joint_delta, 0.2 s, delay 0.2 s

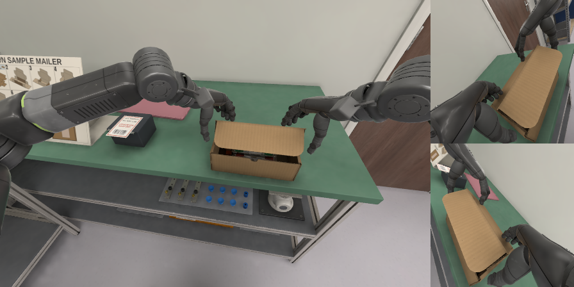R joints 107 53 -82 111 80 -60 33, 536 -137 146, 9 13 -99, 85 51 14, 84, tips 15 -2 125, 21 98 126, 4 95 125, -13 96 122, -28 96 107. L joints 106 43 -82 107 78 -60 35, 544 71 145, 8 -14 -99, -81 57 -14, 82, tips 15 2 124, 21 -97 125, 4 -94 125, -13 -94 122, -27 -92 108. Torso joints 180. Base. Head 9 34. Camera 165 14 446, 71 13 -69, 15 -99 -3

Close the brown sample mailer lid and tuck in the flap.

R550428488439547362610505t500498500i501502500m500502500r500503500l500504498 L558429477431564378591508t500503500i500498501m500495500r500497500l500494498 B500500500
